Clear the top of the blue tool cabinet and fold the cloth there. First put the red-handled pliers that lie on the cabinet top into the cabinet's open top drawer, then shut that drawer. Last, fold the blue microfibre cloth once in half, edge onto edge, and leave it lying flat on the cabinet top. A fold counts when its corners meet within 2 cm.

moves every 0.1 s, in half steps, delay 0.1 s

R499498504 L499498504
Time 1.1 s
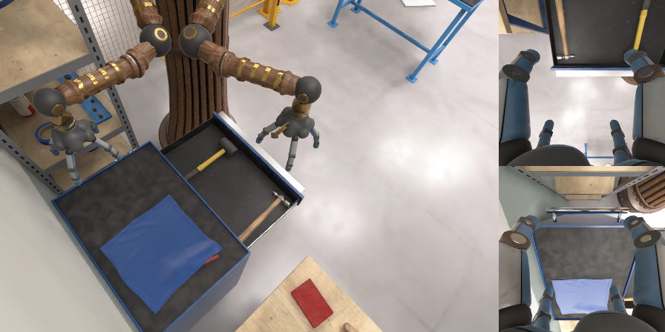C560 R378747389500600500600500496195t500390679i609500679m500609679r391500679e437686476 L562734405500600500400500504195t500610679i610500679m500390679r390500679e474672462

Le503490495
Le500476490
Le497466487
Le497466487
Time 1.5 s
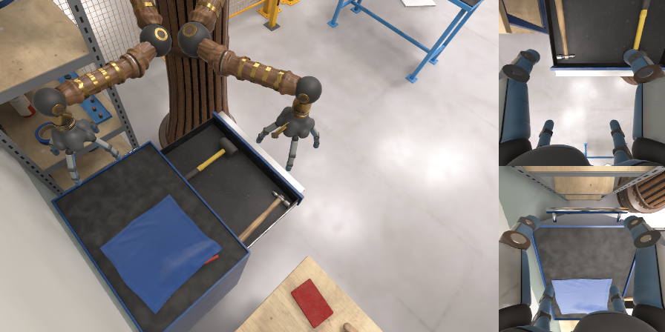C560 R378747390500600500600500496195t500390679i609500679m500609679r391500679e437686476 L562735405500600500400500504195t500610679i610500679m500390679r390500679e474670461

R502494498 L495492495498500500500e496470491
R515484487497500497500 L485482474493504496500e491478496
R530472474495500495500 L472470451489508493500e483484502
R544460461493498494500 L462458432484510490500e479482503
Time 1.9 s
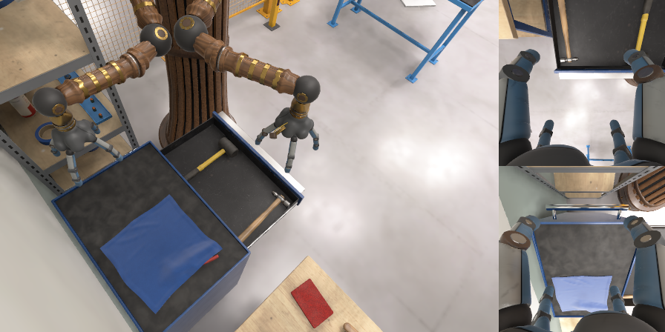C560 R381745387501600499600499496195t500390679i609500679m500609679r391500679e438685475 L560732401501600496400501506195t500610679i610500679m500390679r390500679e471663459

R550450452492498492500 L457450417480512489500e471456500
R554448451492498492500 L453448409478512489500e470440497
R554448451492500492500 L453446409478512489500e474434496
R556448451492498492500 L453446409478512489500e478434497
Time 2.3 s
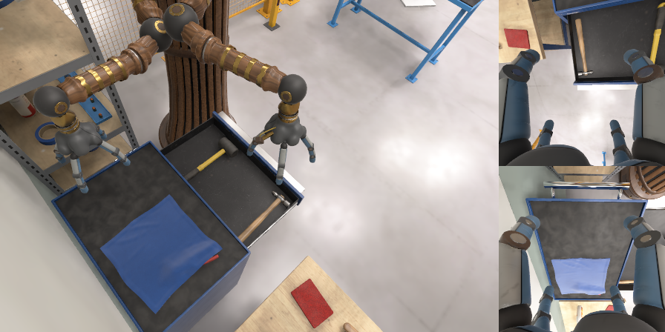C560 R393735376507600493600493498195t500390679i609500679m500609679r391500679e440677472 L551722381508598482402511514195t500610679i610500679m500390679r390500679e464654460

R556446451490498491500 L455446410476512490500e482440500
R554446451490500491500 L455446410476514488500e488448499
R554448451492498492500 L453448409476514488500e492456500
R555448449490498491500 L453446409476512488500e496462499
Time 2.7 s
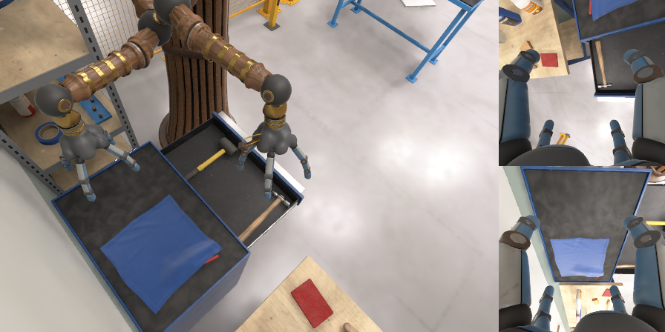C560 R405723364512598487599487499195t500390679i609500679m500609679r391500679e441667468 L541710359513593465405521521195t500610679i610500679m500390679r390500679e459640460

R557448449490498490500 L455448410476512488500e503464497
R556448451490498490500 L455448410476514488500e512468491
R554448451490500491500 L455446408476514490500e517470489
R556448451490500491500 L455448410476514490500e523476487
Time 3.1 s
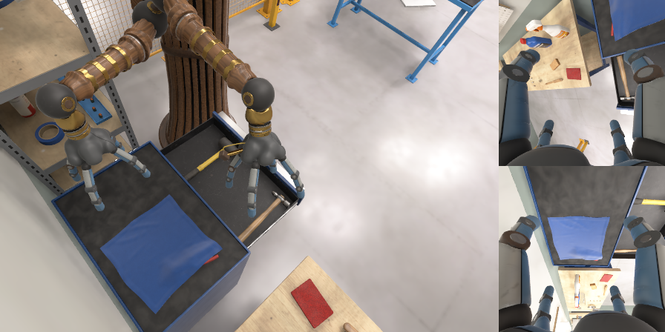C560 R418712351519596481598481501195t500390679i609500679m500609679r391500679e440656464 L531699338516584449409533526195t500610679i610500679m500390679r390500679e458630460

R556448451490498491500 L457448410476512488500e528480486
R556448451490498491500 L455448410476512488500e535486481
R554450453490498490500 L457448410476514490500e544494477
R551450454490498490500 L460448415477514491500e546524478
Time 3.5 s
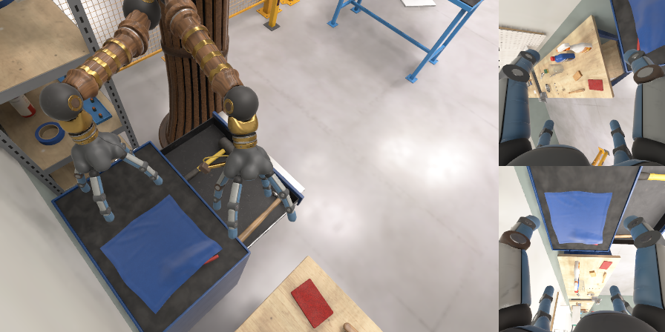C560 R431701339525594476597475504195t500390679i609500679m500609679r391500679e436647460 L521687316516573434415544528195t500610679i610500679m500390679r390500679e462624458

R544456461492500492500 L463458426479512491500
R535466471493500494500 L469474446483510494500
R522476484495500495500 L481478465487506495500
R509486498 L491488488
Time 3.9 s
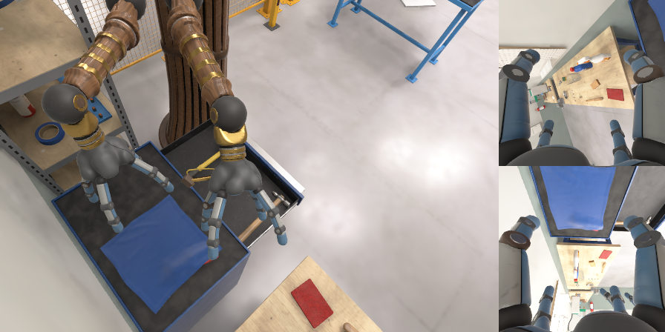C560 R441693330529591472596471505195t500390679i609500679m500609679r391500679e428637456 L514679300515563424420553528195t500610679i610500679m500390679r390500679e469627454

hold
R498498510498500500500
hold
hold
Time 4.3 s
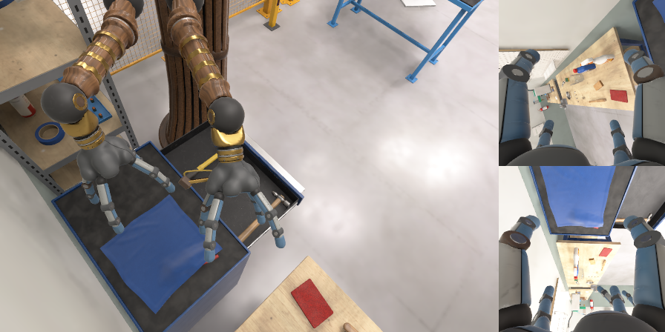C560 R441692329530591471595470506195t500390679i609500679m500609679r391500679e427635455 L513678299515562423420554528195t500610679i610500679m500390679r390500679e470628454

hold
R498500508 L501498504
R498500510
R497498514 L500494508
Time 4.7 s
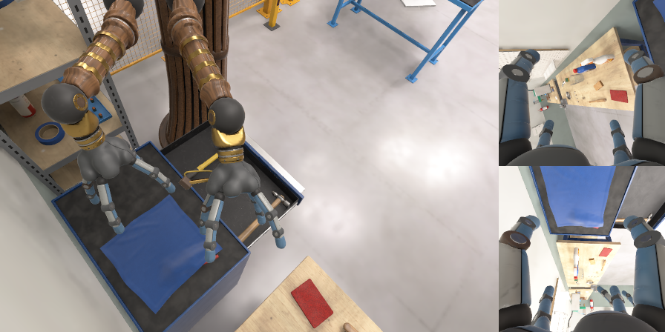C560 R441692329530591471595470506195t500390679i609500679m500609679r391500679e427636455 L513678298515562423420554528195t500610679i610500679m500390679r390500679e470628454

R496496516
hold
R498498508
L501498506
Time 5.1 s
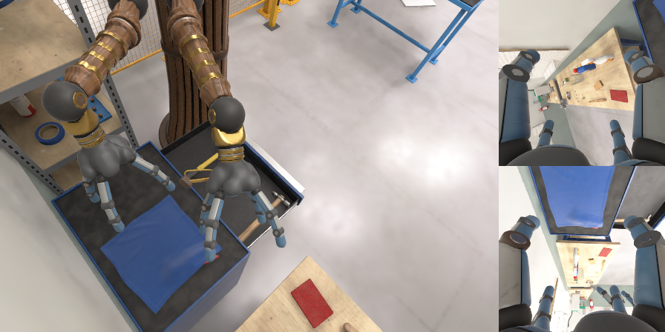C560 R441692330530591471595470506195t500390679i609500679m500609679r391500679e429637456 L513678299515562423420554528195t500610679i610500679m500390679r390500679e470628454

hold
R499502506 L499502506
R498508508e471502491 L499506506e521518490
R498514508e473512492 L501514506e523526491
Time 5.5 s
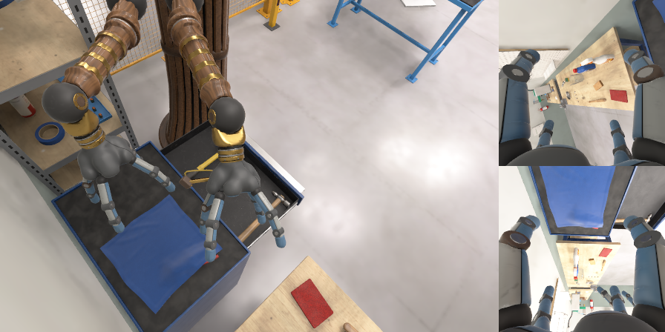C560 R441693330530591471595470506195t500390679i609500679m500609679r391500679e429637456 L513679299515562423420554528195t500610679i610500679m500390679r390500679e470628454

R500522508e471520491 L501520504e523536491
R498528508e469526491 L501528504e521544490
R497536505e469530491 L499536504e520548492
R499546506e471538491 L501544506e520556492
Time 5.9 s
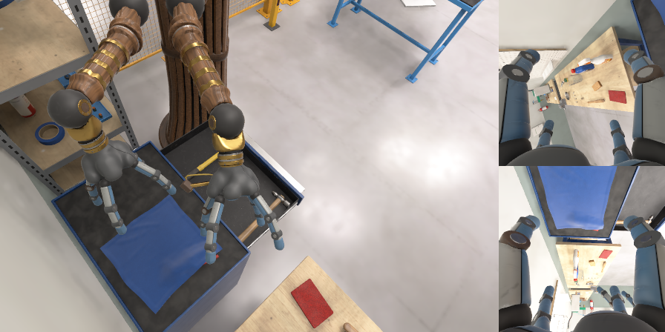C560 R441699330530591471595470506195t500390679i609500679m500609679r391500679e429642456 L513685299515562423420554528195t500610679i610500679m500390679r390500679e470633454

R499548506e471540491 L501546506e520558492
R498550508e471544491 L499550506e520560492
R498546508e471542491 L499546506e520558492
R498540508e471538491 L501538506e520554492
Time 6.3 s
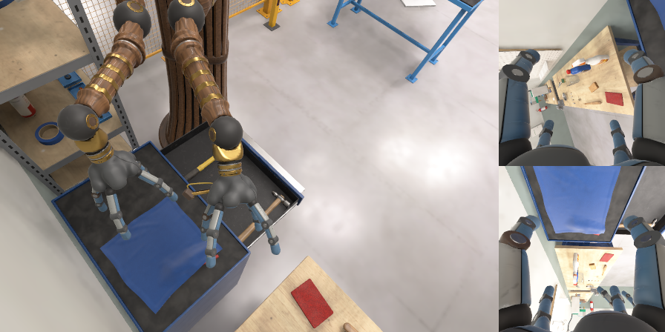C560 R441710330530591471595470506195t500390679i609500679m500609679r391500679e429652456 L513696299515562423420554528195t500610679i610500679m500390679r390500679e470644454

R498538508e471536491 L501538506e520554492
R498540508e471538491 L499540504e520554492
R499542506e471538491 L499540504e520554492
R499542506e471538491 L501538504e520554492
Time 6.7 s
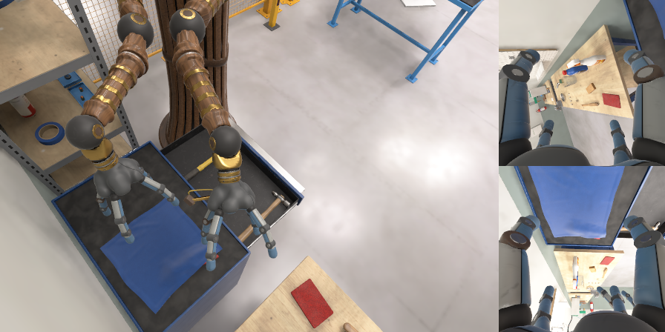C560 R441720330530591471595470506195t500390679i609500679m500609679r391500679e429662456 L513706299515562423420554528195t500610679i610500679m500390679r390500679e470654454

R499540506e471538491 L501540506e518554492
R498542508e471540491 L501542506e518554492
R498542508e473540492 L499542506e520556492
R498544508e473540492 L499542504e520556492
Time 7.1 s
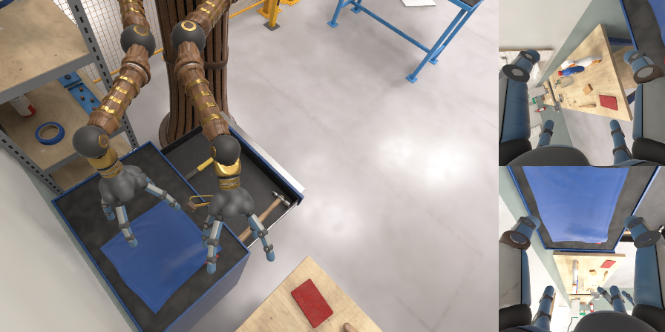C560 R441730330530591471595470506195t500390679i609500679m500609679r391500679e429672456 L513716299515562423420554528195t500610679i610500679m500390679r390500679e470663454

R499542506e471540491 L499542504e520556492
R499542506e471540491 L501542504e518554492
R499544506e473538492 L501542506e518554492
R499542506e473538492 L501540506e518554494
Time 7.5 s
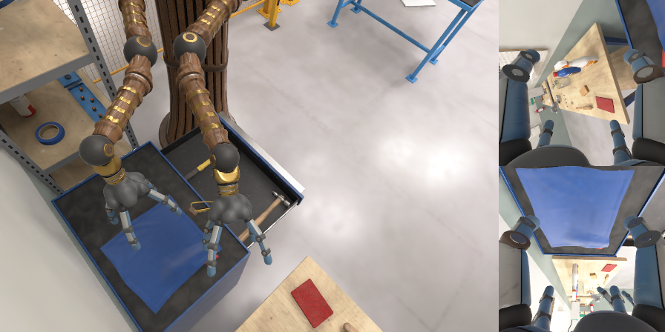C560 R441740330530591471595470506195t500390679i609500679m500609679r391500679e428682456 L513726299515562423420554528195t500610679i610500679m500390679r390500679e470673454

R501540506e473540492 L499540506e518554492
R498540508e473540492 L499540504e518554492
R498544508e475540492 L499542504e518556492
R499544506e475540492 L501544504e518556492
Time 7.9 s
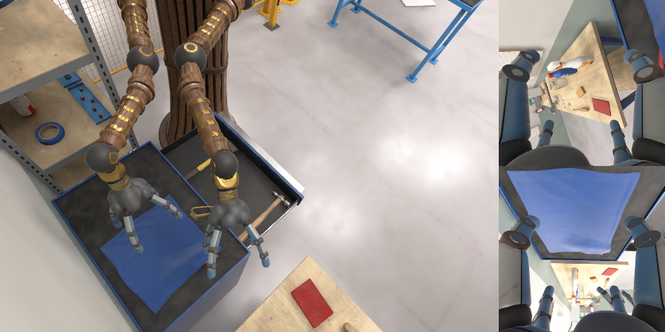C560 R441750330530591471595470506195t500390679i609500679m500609679r391500679e428692456 L513736299515562423420554528195t500610679i610500679m500390679r390500679e470683454

R499544506e473540492 L501542504e518556494
R499542506e473540492 L501540504e518554494
R499542506e475540492 L499540506e516554493
R499540506e475540492 L499540506e516554493
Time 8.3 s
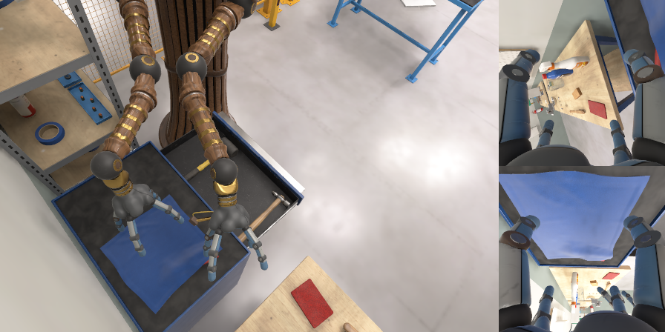C560 R441760330530591471595470506195t500390679i609500679m500609679r391500679e428702456 L513746299515562423420554528195t500610679i610500679m500390679r390500679e470694454

R499542506e475540492 L499542504e518554494
R498542508e475540492 L501540504e518554492
R501536506e475538492 L501534504e516550493
R499528506e475532492 L499528504e516546493
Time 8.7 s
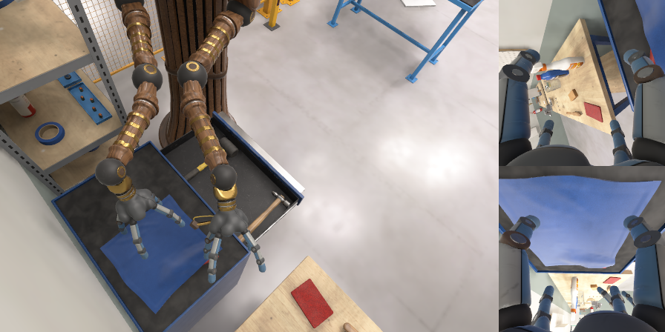C560 R441770330530591471595470506195t500390679i609500679m500609679r391500679e428712456 L513756299515562423420554528195t500610679i610500679m500390679r390500679e470703454

R499522506e475522494 L499520506e514538491
R499514506 L499512506e516528493
R499506506 L499506504
hold
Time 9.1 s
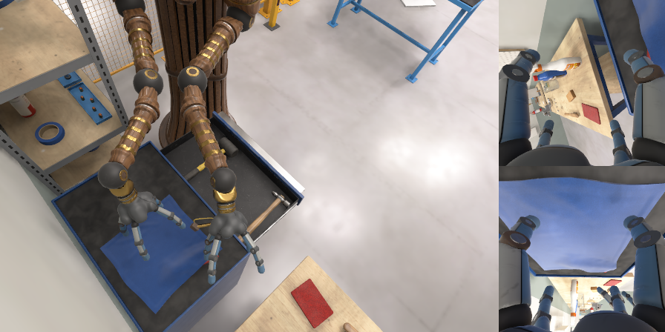C560 R441774330530591471595470506195t500390679i609500679m500609679r391500679e428718456 L513760299515562423420554528195t500610679i610500679m500390679r390500679e470710454

hold
hold
R499522506498500500500
R499544504 L501498506
R501544504
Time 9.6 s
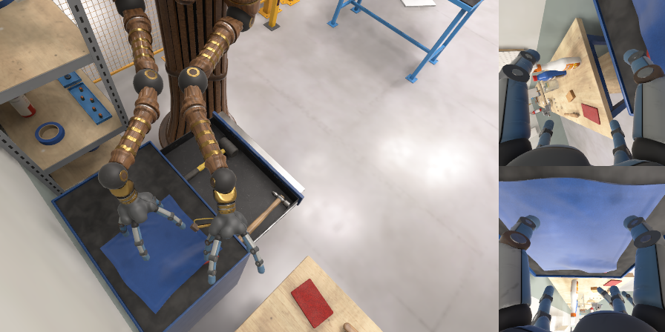C560 R441776330530591470595470506195t500390679i609500679m500609679r391500679e428719456 L513760299515562423420554528195t500610679i610500679m500390679r390500679e470710454

R499532504498500502500
R499528506
R500524508
R499514506
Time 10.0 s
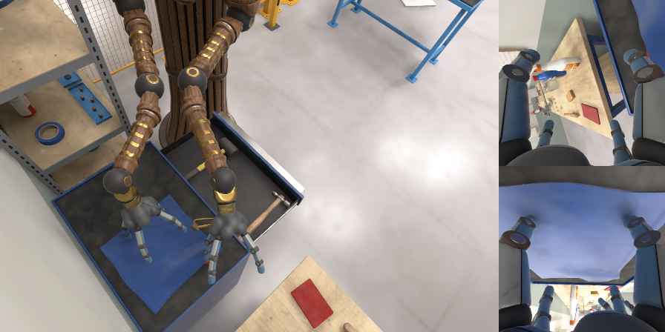C560 R441785329530591470595471506195t500390679i610501679m500609679r391500679e428724456 L513760299515562423420554528195t500610679i610500679m500390679r390500679e470710454

hold
hold
hold
R485510521i503497499
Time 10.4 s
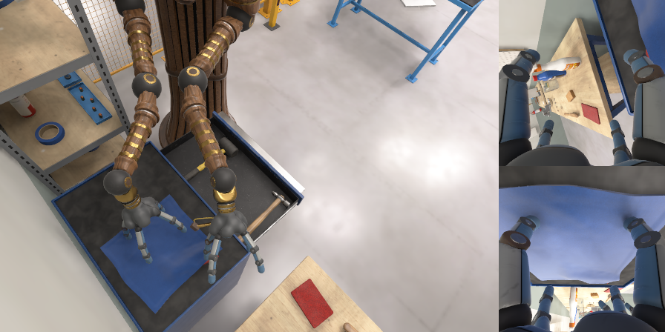C560 R441785330529591471596471506195t500391679i608502679m500609679r391500679e426723455 L513760299515562423420554528195t500610679i610500679m500390679r390500679e470710454

R468508540497502497500
R460508550
R456510551496502499500t500498500i504495499e546538525 L499496504
R451510553498502500500e536530522
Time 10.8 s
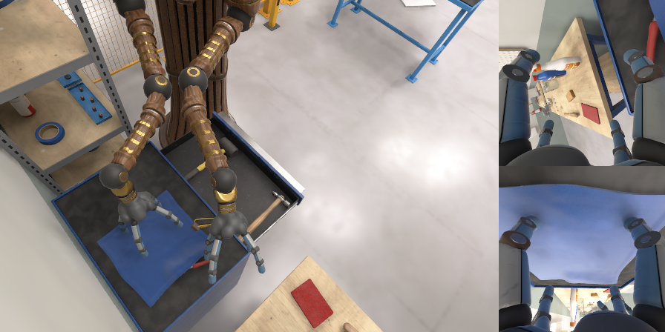C560 R436785336530591470595471506195t500391679i608502679m500609679r391500679e436729460 L513760299515562423420554528195t500610679i610500679m500390679r390500679e470710454

R451510553498502500500t500498499i504494499
R452510551498502500500
R454512551i504494499
R454510551i504494498
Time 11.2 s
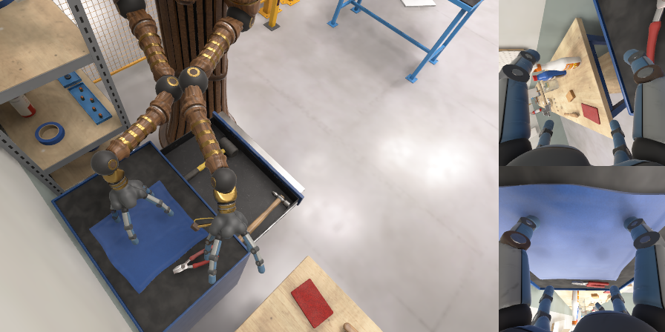C560 R426785347529591470595470504195t500390679i609502679m500609679r391500679e445735465 L513760299515562423420554528195t500610679i610500679m500390679r390500679e471710454

R453510553498502500500i504493498e513524513
R451510553e511522513 L497498503
R452510551e508522512
R454510551498500500500
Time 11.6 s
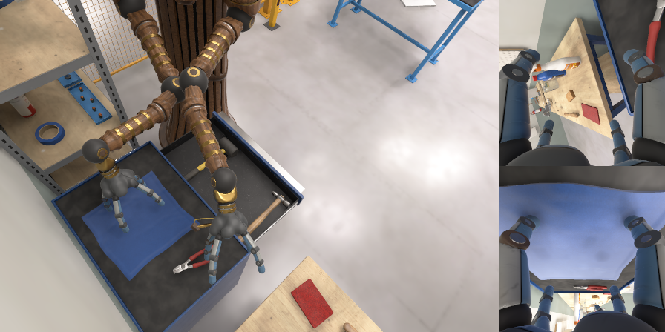C560 R416785358529591469596470502195t500390679i610500679m500609679r391500679e449739468 L513760299515562423420554528195t500610679i610500679m500390679r390500679e471711454

R453510553
R451510553
R454510551496502499500
R459510546
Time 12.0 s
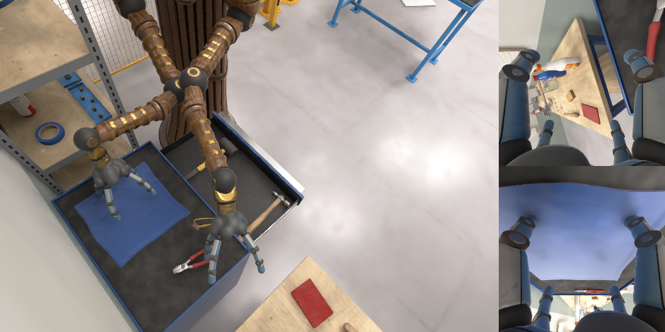C560 R407785369528591470596471502195t500390679i610500679m500609679r391500679e450743470 L513760299515562423420554528195t500610679i610500679m500390679r390500679e471711454

R464508539e497514503
R476492525t500499500e498500500
R490474510e499488496
R497458503498500500500i501498500e504466491
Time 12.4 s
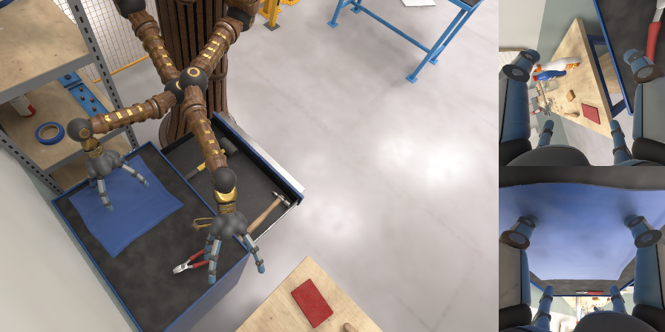C560 R400785376528591469596471500195t500390679i612497678m500609679r391500679e450745471 L513760299515562423420554528195t500610679i610500679m500390679r390500679e471711454

R501448504t500501500i498503501e507448487
R501452504i497504501e502460490
R499464504i497504501e492488492
R498482502e487504493
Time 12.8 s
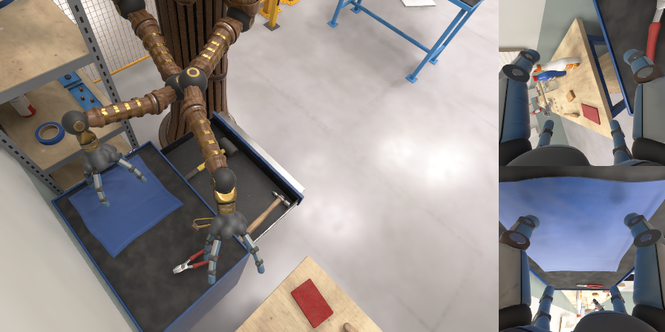C560 R399775376528590468595470501195t500390679i611498678m500609679r391500679e452736470 L513760299515562423420554528195t500610679i610500679m500390679r390500679e470710454

hold
R500498502
hold
hold
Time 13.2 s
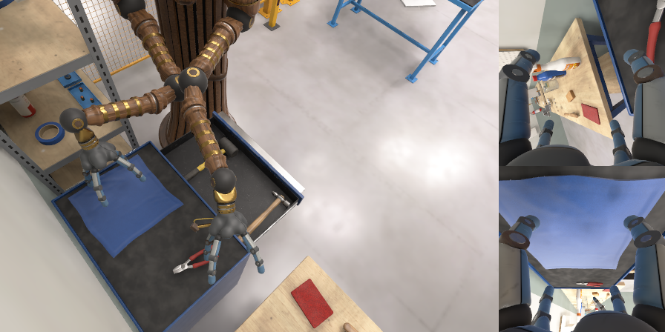C560 R399773376528591468596470501195t500390679i610500679m500609679r391500679e451737469 L513760299515562423420554528195t500610679i610500679m500390679r390500679e470711454

hold
R500500500
R502498498
hold
R500498502
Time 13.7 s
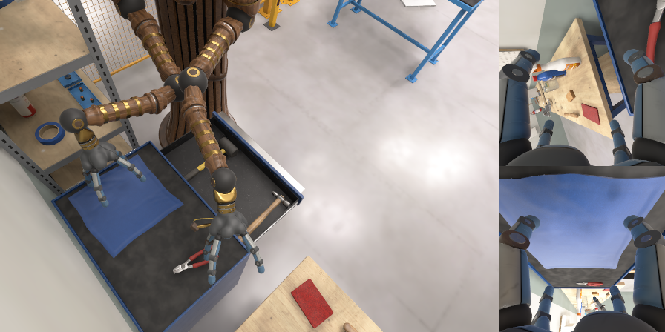C560 R400773376528591468595470501195t500390679i610500679m500609679r391500679e451737469 L513760299515562423420554528195t500610679i610500679m500390679r390500679e470711454

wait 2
Lt500496502i498500501m500502501r502500501
Lt500467511i486499506m500514506r514499506
Lt500428511i460497512m500541512r541498512
Lt500400495i437496510m499563510r563497510
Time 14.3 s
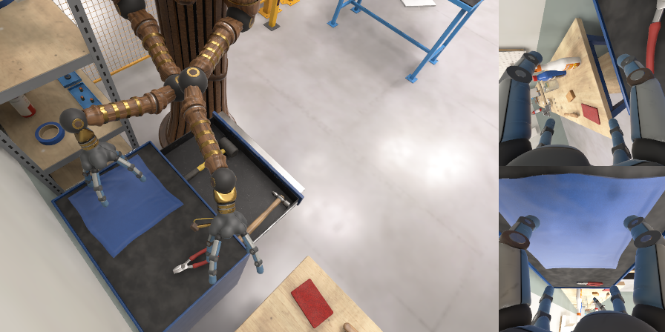C560 R399773376528591468596470501195t500390679i610500679m500609679r391500679e451737469 L513760299515562423420554528169t500588687i601499683m500398683r399499683e470711454

Lt500398469i441496505m499559505r559497505
Lt500437470i464497500m499536500r535498500
Li485499499m500515499
Lt500491493i490500498m500510498r510500498
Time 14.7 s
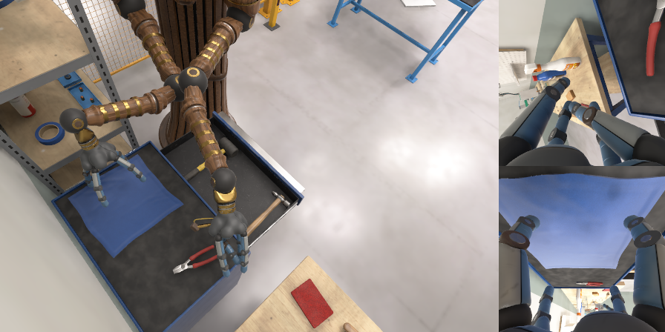C560 R399773376528591468596470501195t500390679i610500679m500609679r391500679e451737469 L513760299515562423420554528000t500475663i540495691m499461691r460496691e470711454

hold
Re493502496 L501498504t500496497m500504499e516500493
Re493502496 Lt500498498e518484494
Lt500499499e520474494
